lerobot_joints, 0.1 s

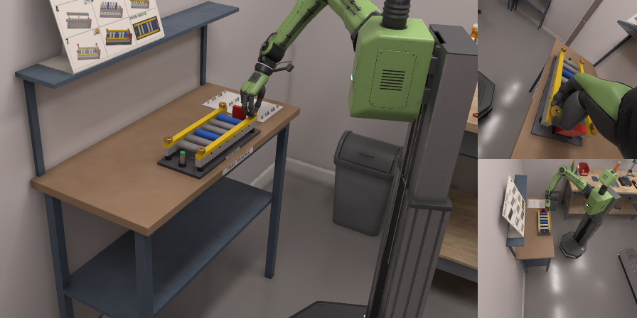R joints -53 112 97 25 67, 406 -388 88, 0 0 -100, 59 81 0, 18, tips 9 27 124, 24 58 124, 8 62 125, -10 41 58. Torso joints 782. Base. Camera 318 1519 964, 6 -87 -49, -99 -10 5
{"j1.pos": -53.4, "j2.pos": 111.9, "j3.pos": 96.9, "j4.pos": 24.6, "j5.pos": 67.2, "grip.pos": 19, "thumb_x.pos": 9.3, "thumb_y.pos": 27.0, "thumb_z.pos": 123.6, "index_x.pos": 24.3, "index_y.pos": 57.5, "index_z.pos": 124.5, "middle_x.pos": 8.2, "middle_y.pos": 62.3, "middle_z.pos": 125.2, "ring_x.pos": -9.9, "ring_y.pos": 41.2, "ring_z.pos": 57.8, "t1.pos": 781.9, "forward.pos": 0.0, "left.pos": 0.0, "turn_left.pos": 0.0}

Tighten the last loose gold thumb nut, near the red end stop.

{"j1.pos": -51.9, "j2.pos": 108.3, "j3.pos": 97.7, "j4.pos": 21.5, "j5.pos": 74.7, "grip.pos": 3, "thumb_x.pos": 21.3, "thumb_y.pos": 65.0, "thumb_z.pos": 106.7, "index_x.pos": 20.3, "index_y.pos": 42.5, "index_z.pos": 117.5, "middle_x.pos": 5.2, "middle_y.pos": 41.3, "middle_z.pos": 114.2, "ring_x.pos": -9.9, "ring_y.pos": 42.0, "ring_z.pos": 56.2, "t1.pos": 781.7, "forward.pos": 0.0, "left.pos": 0.0, "turn_left.pos": 0.0}
